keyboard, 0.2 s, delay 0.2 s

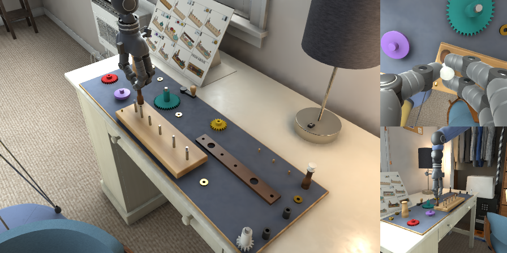R -178 579 877, 0 100 0, 79 0 -62, 0, tips 0 -12 175, 15 10 176, -15 9 176. Base. Camera 701, -1 66 75, 100 1 0

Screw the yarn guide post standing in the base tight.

> d1 e18
